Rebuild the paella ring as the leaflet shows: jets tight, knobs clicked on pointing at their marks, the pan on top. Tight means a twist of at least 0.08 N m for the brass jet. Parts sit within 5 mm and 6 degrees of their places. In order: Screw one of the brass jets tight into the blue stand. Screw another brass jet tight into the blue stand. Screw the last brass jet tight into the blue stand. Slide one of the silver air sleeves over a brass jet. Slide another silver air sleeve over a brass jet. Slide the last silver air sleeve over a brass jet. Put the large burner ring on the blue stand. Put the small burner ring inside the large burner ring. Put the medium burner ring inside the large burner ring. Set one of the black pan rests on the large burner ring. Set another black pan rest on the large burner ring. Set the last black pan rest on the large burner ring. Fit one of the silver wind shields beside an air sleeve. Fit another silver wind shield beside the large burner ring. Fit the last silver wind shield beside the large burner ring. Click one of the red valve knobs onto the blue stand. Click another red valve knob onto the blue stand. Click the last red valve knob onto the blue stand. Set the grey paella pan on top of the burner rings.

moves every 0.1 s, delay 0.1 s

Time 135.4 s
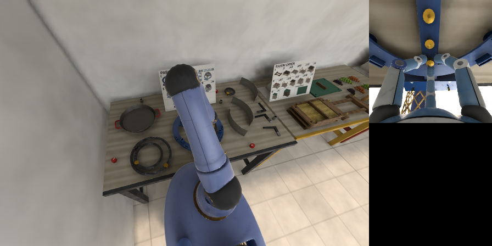C554 R530691355501600501600499494020t500483646i516509646m485510646e501557328

R500500501499443500500t500499500
R499501500500443500500t500498500i501500500m499500500
R500500500500443500500i501501500
R500500500500442500500t500499500m499500500
R500500500500442500500t500499501
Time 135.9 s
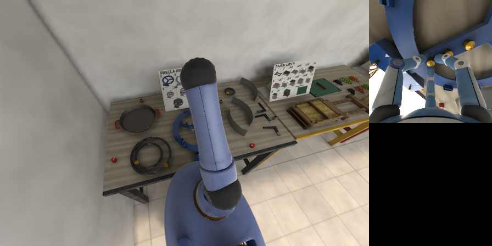C554 R530691354501600501560499580022t500481646i517510646m484510646e509554328

R500500499499443500500e517496500
R500499500499443500500m499500500
R500499500500443500500
R500500500500443500500
R500500500499444500500
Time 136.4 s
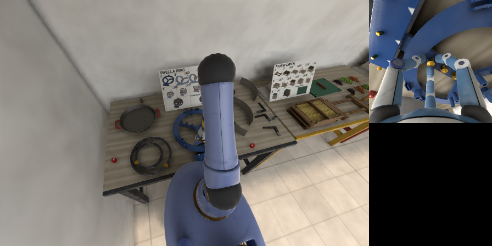C554 R530691353500600501455499589023t500480647i517510646m483510646e520552328

R500500501499443500500
R500500500500443500500
R500500500500443500500e512499500
R500500500500443500500m500501501
R500500499500444500500
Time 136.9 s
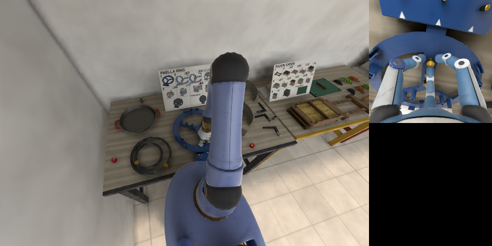C554 R531691353500600500400500499023t500480647i517510646m483509646e528551328

R500500499500443500500
R500500500500443500500
R500500500500443500500e512501500
R500500500500443500500
R500500500500445500500t500503500i498499501m503498500
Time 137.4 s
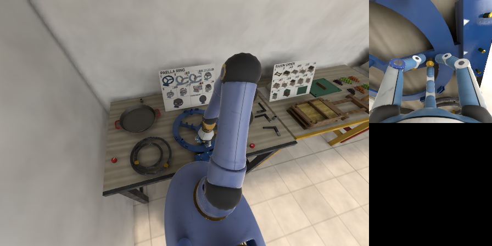C554 R532691354500600500456500410024t500480647i517510646m483510647e535552328

R501500500500453500500t500505500i496498501m505497500
R501500500500464500500t500505500i496497500m505497500
R500500500500480500500t500505500i495497500m505497500
Rt500500499i495497499m501499499e505501499
Rt500500499i495497499
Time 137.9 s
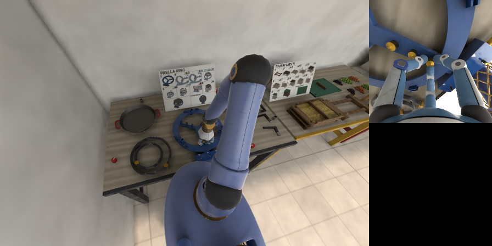C554 R531691355500600500521500402014t500485647i513508647m487507648e542552328

Rt500506497i494496496m508496496
R499500500500503500500t500511496i490494494m513493494
R499500500500514500500t500512495i489494493m514493493
R500499500500528500500
R500499499500542500500i488494493m512492493
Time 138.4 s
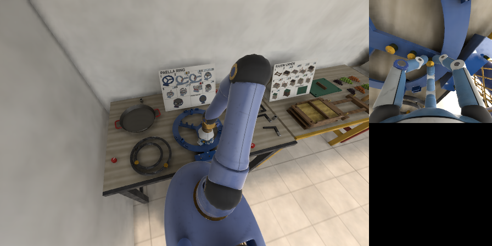C554 R531691355500600500505500400012t500486646i512506647m489508647e542552328

R500500499500551500500t500511495i486493492m513490492
R500500500500555500500t500513494i485492491m514489491
R500499500500556500500t500514493i484492490m516489490
R500499500500556500500
R500500500500555500500
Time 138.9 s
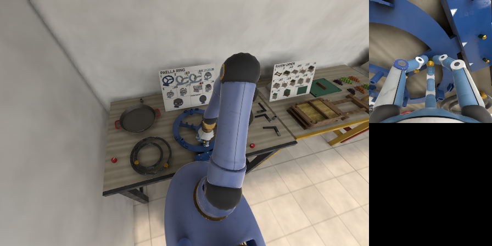C554 R531691354500600500413500451011t500486646i511506646m488507647e533551328

R500499500500554500500m516488490
R500499500500555500500
R500499500500555500500
R500499500500554500500
R500499499500554500500e484500500
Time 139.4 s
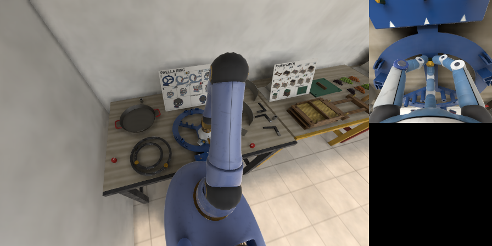C554 R531691353500600501414500552011t500486646i511507646m488507647e526551328

R500499499500555500500
R500499499500555501500
R500499499500556501500
R500499499500555500500
R500499499500555500500e478504499
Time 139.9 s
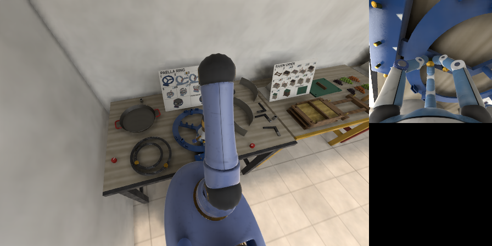C554 R530692354500600501494499600011t500486646i511507646m488507647e520552328

R500499499500555500500
R500499499500555500500
R500499499500554500500
R500499499500554500500t500513494i484490490m516487489
R500499499500555500500
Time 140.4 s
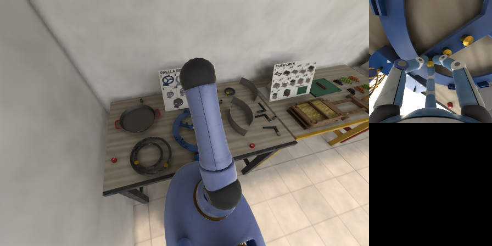C554 R530691355501600501584499554011t500486646i511507646m489507647e508555328

R500499499500555500500
R500499499500555500500
R500499499500553500500
R500499499500545500500i483491490m515486490
R500499499500535500500t500510495i487493493m511490493e486506498
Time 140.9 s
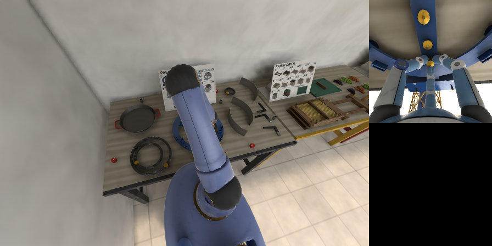C554 R531691355500600500589500455011t500486647i512506646m489507647e499559328

R499499499500520500500t500504499i496498498m504497498
Rt500499500i501500500m500501500
Rt500499500i501501500m499501500
Rt500498499i501501499m498500499
Rt500498499i501501499m498501499
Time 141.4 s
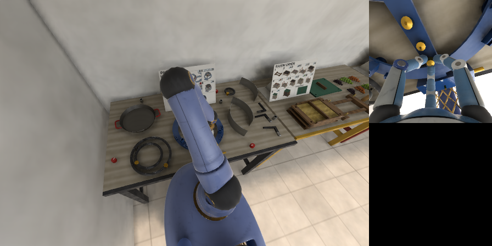C554 R531691355500600500575500434015t500484647i514508647m488509647e495560327

Rt500496500i503502499m495502500
Rt500497500i503502500
Rm497501500
hold
R501500500500498500500
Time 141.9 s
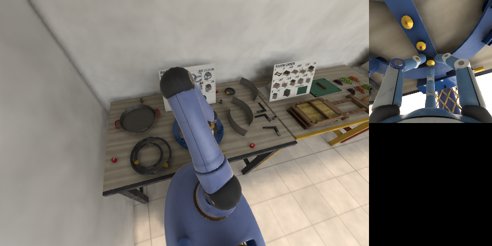C554 R531691355500600500575500434023t500480647i517510646m483510647e495560327

R500500500500485500500
R500500500500470500500
R500500500500457500500
R500499501500448500500
R500499501500444500500
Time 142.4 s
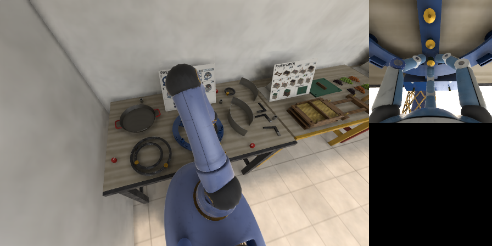C554 R530691355500600500598500481024t500480647i517510647m483510647e499558328

R500500500500443500500
R500500499500442500500e519493501
R500499499500443500500
R500500500500443500500
R500500500500442500500
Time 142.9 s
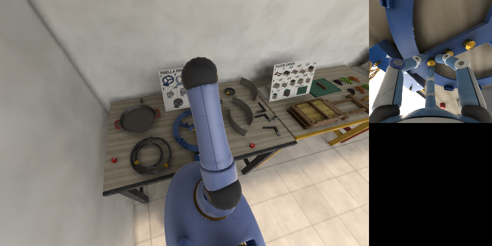C554 R530691354501600501552499586024t500480647i517510646m483510647e512553328

R500500500499443500500
R500500500499443500500
R500500500500444500500
R500500500500443500500
R500500500499443500500
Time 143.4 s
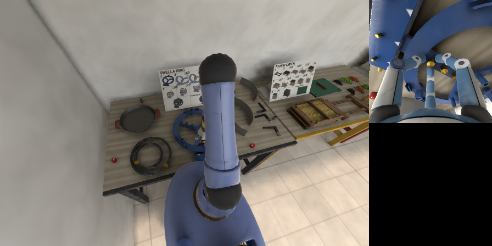C554 R530691353500600501456499590024t500480647i517510647m483510647e521552328

R500500500499443500500
R500499500500443500500
R501499500500444500500e512499499
R500500500500443500500
R500500500500443500500
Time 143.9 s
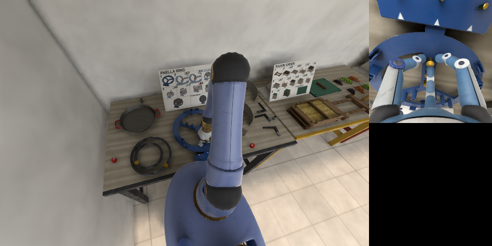C554 R531691353500600500400500501023t500480647i517510647m483510646e528551328

R500500500500443500500
R500500500500443500500
R500500500500443500500e512501500
R500500500500444500500
R500500500500443500500
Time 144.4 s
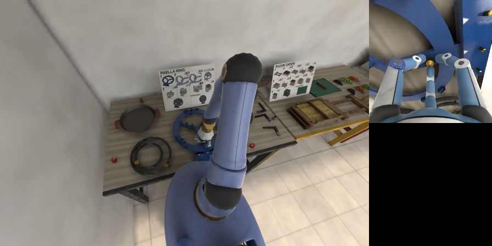C554 R531691354500600500464500407023t500480647i517510647m483510646e537552328

R500500500500444500500t500503500i498499500m502499500
R501500500500453500500t500505500i496498500m504498500e520503499
R500500500500465500500t500505500e522505499
R500500500500481500500t500505500i496497500m504497500
R500500500500494500500t500499500i496497500m504497500
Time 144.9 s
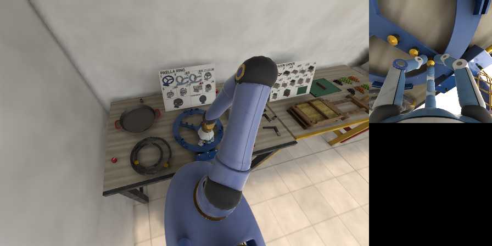C554 R531691355501600500538500408016t500484647i514508647m486508646e546553328

Rt500499500i495497500m504497500
Rt500506497i494497497m505497497
R500500500500503500500t500512495i488494493m511494493
R500500500500515500500t500515493i484491489m516491489
R500500500500529500500
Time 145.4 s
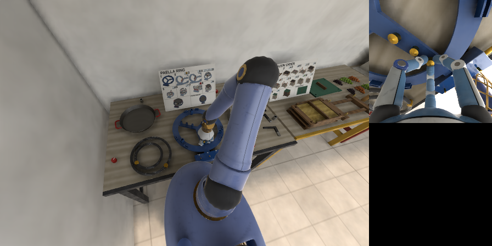C554 R531691355501600500531500405011t500486646i512507647m489507646e546553328

R500500499500542500500i484491490
R500500500500551500500
R500499500500555500500i484492490
R500499500500555500500
R500499500500555500500
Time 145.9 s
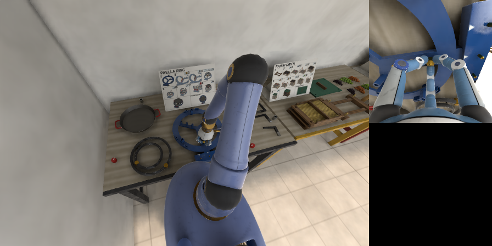C554 R531691354500600500449500414011t500486646i512507646m489507646e540552328

R500499500500555500500
R500499499500556500500
R500499499500556500500
R500499499500555500500
R500499499500555500500
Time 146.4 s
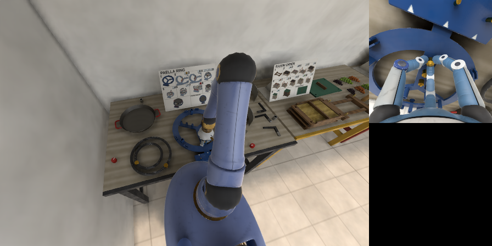C554 R531692353500600500401500514011t500486646i512507646m488507646e531551328

R500499500500556500500
R500499499500556500500
R500499499500555500500
R500499499500555500500i485492491m515492491e484501500
R500499499500556500500
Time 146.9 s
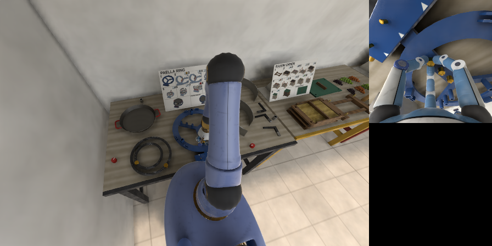C554 R530692353500600500456500590011t500487646i512507646m488507646e525552328

R500499500500555501500
R500499500500555500500i484492491m516490491
R500499499500556500500e479503499
R500499499501556500500
R500499500500555500500
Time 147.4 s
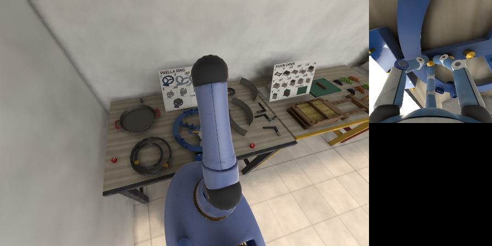C554 R530692354500600500558500582011t500487646i512508646m489508646e516553329

R500499500500555500500
R500499500500555500500
R500499500500555500500
R500499499500554499500
R501499499500547499500
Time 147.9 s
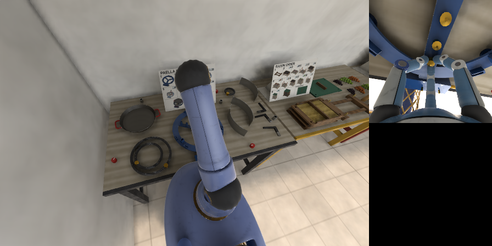C554 R530692355500600500598500479011t500487646i512507647m489508646e503557328

R501499500500535500500t500509495i487494493m511493493
R500499500500519500500t500503499i495498498m504498498
Rt500499500i500501500m500501500
Ri501501500m499501500
R501499500500500500500t500499500i502501500m499501500
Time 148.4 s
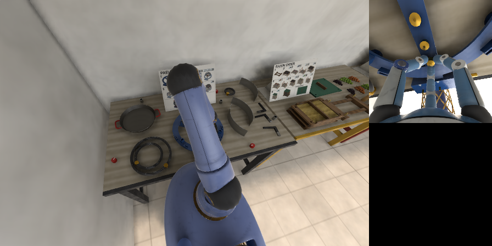C554 R531691355501600500585500448015t500485647i514508647m487509647e500558328

Rt500498499i502501499m498501499
R500500500t500496499i503502499m497502499
Ri503502500
Rt500498500
Rm498500501
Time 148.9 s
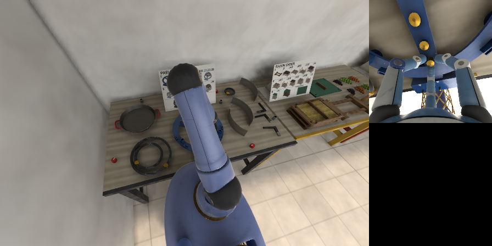C554 R531691355500600500585500447022t500481646i517510646m484510646e500558328

R500500500500497500500
R500500500500485500500
R500500499500471500500t500499501
R500499499500457500500e512494500
R500499500500447500500
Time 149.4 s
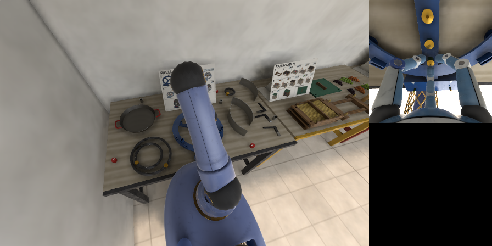C554 R530691355501600500599499487024t500480647i517510647m483510647e503556328

R500500500500443500500
R500500500500442500500
R500500500500442500500
R500500501500443500500
R500500501499443500500
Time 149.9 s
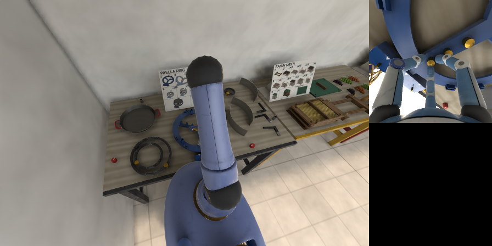C554 R530691354501600501565499576024t500480647i516511646m483510647e513553328

R500500500499443500500i501499501
R500500500500443500500i500499500
R500500500500444500500
R500500500499443500500
R500500500499443500500
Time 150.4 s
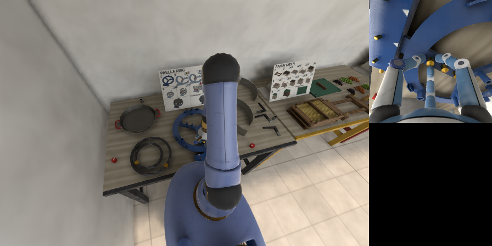C554 R530692353500600501461499592024t500480647i517510647m483510647e523552329

R500500500500443500500
R500500500500444500500
R500500500500444500500
R500500500500443500500e511500499
R500500500499443500500
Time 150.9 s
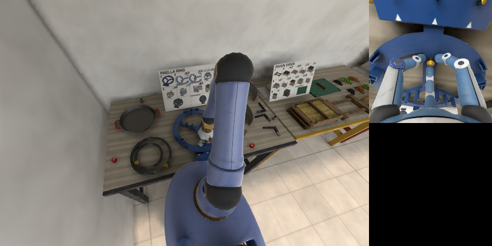C554 R531692353500600500400500507023t500480647i517510647m483509646e531552329

R500499499499443500500
R500500499500443500500
R500500499500443500500
R500500500500444500500
R500500500500443500500
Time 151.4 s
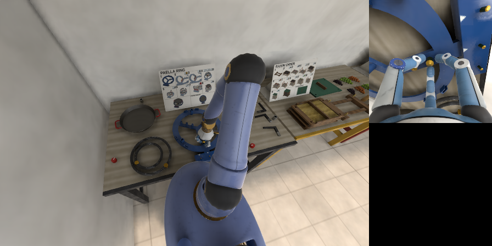C554 R532691354500600499449500414024t500480647i517510647m483510647e538552328

R500500500500443500500e516503499
R500500500500444500500t500504500i497499500m503498500
R501500500500453500500t500506500i496498500m505497500
R501500500500464501500t500506500i496498500e524506498
R500500500500480501500t500506500i496497500m505497500
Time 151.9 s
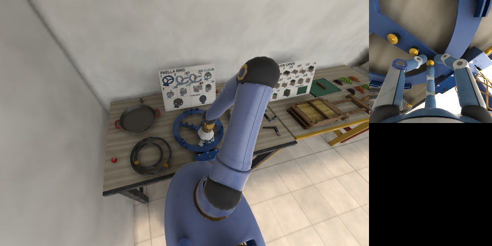C554 R531691355501600500545499411017t500484647i515508647m486508647e548554328

R500499500500494500500t500500499i495497500m505497500
Rt500500499i498499500m501500499
R500500500t500508497i493496496m507496496
R500500500500503500500t500513495i487493492m512493492
R500500500500515500500t500518492i481489488m519489488
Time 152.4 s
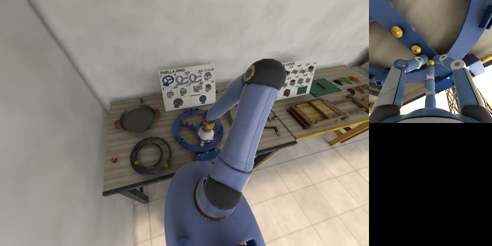C554 R531691355501600500554499416013t500485647i512507647m488507647e552555327

R500500500500529500500t500518491i479488486m521487486
R500500500500543500500t500519490i478487485m522486485
R500500500500552500500t500521488i476485482m524485482
R500499500500556500500t500523486i473484479m526483480
R500499500500556500500i472483478m527483479
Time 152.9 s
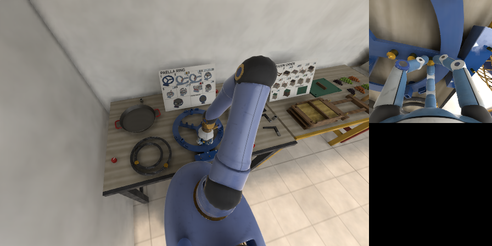C554 R531691355500600500485500401010t500487647i512507647m489507646e546553328

R500499500500557500500
R500499500500557500500t500523486
R500499500500556500500
R500499500500556500500
R500499500500556500500
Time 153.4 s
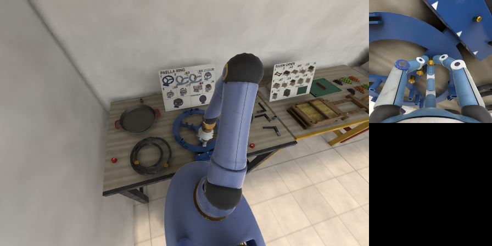C554 R531691354500600500405500469010t500487647i512507647m489507646e537552328

R500499500499556500500
R500499500500556500500
R500499500500556500500
R500499500500556500500
R500499500500557500500
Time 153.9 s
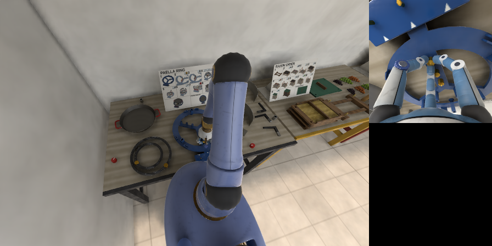C554 R531691353500600500428500569010t500487647i512507647m489507646e529552328

R500499499500556500500
R500499499500555500500
R500499499500556500500
R500499499500557500500
R500499499500556500500
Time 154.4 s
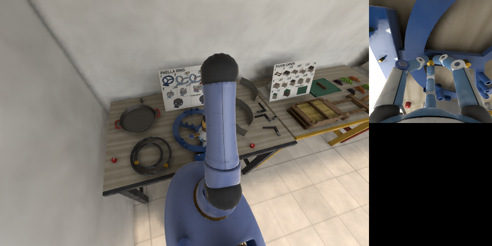C554 R530691354500600500529500596010t500487647i512507647m489507646e522552329

R500499500501556500500e479503499
R500499500501555500500i471484477m526482479
R500499500500556500500
R500499500500556500500
R499499500500554499500
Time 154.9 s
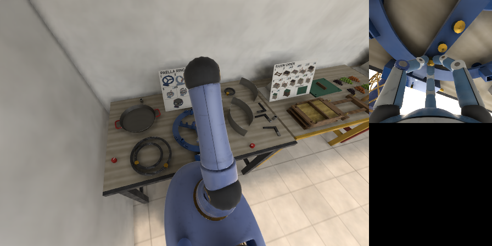C554 R530692355500600500600500509010t500487647i512507646m489507646e509555328

R499499500500547499500
R500499500500536500500t500518490i478487484m521486485
R500499500500519500500t500506497i492495496m508495496
Rt500499500i501500500m499500500
Rt500499500m499500500
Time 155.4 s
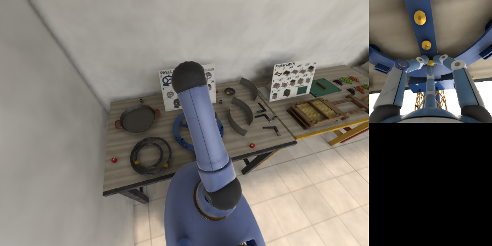C554 R530691355501600500590499456013t500486647i513508647m488507647e503557328

R501500499500500500500t500498500i501501500m499500500
Rt500498499i501501499m499500499
R500500500t500495499i504502499m496502499
hold
Ri503501500
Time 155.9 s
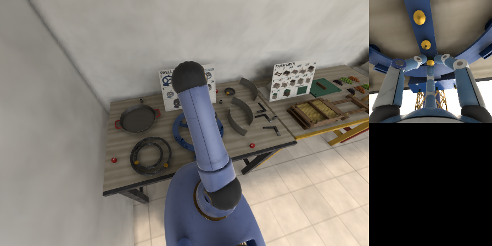C554 R531691355501600500590499455020t500481646i515509646m485509646e503557328

hold
R500500500500498500500
R500499500500486500500t500501500
R500499500500472500500
R500500500500459500500
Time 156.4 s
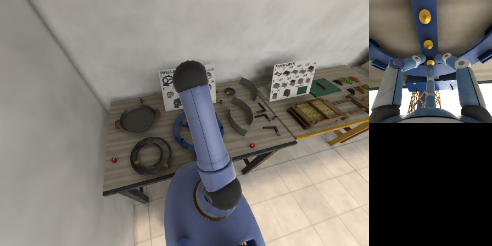C554 R530691355501600500595499470024t500480646i517510646m483510646e504556328

R500500500500450500500
R501500500500446500500
R500499501500446500500
R500499501500446500500
R500500500500446500500
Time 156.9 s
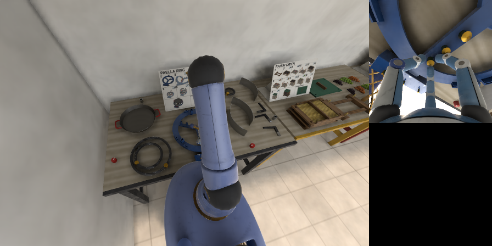C554 R530691355501600501571499570023t500480646i516510646m483510646e516553328

R499500500499446500500
R500500500499446500500
R500500500499446500500
R500500500500446500500
R500500500500446501500
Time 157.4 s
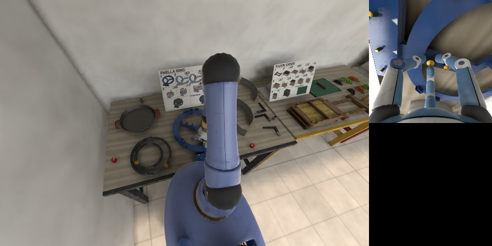C554 R530691354500600501475499597023t500480646i517510646m483510646e524552328

R500500500499446500500
R500500500500446500500
R500500500500446500500
R500500500500446500500
R499500500500446500500
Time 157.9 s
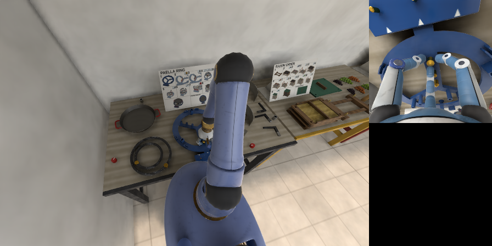C554 R531691353500600500407500536023t500480646i517510646m483508646e531551328

R499500500500446500500m499503501e510500500
R500500500500447500500t500502500i499499500m501500501
R500500500500455500500t500504500i497498500m503498500
R501500499500466500500t500504500m504498500
R500500499500481500500t500504500i496498500m504498500
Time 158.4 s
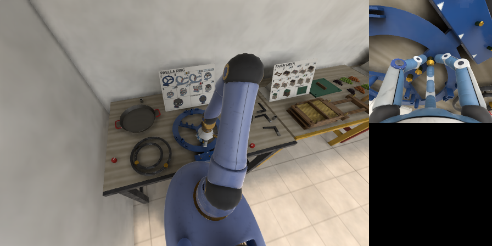C554 R531691354500600500416500445019t500483646i516509646m485509646e537552328

R500500500t500504500i496498500m504498500
Rt500499500m504498500
Rt500501499i499500499m502499499
R500500500500502500500t500510495i489493493m512493493
R500500500500512500500t500519490i479488486m521487485
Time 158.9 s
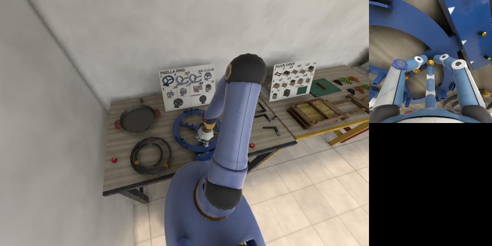C554 R531691354500600500423500437014t500484646i513508646m488507647e539552328

R500499500500523500500t500523487i473484480m527484479
R500499500500533500500i473485480
R500499500500541500500
R500499500500544500500i474486481
R500499500500544500500
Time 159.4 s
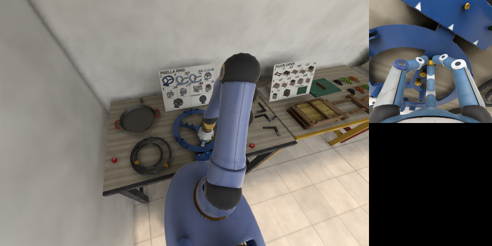C554 R531692354500600500401500489010t500487646i512506645m489507646e535552328

R500499500500544500500
R500499500500544500500
R500499500500539500500
R499499500500534500500
R499499500500530500500
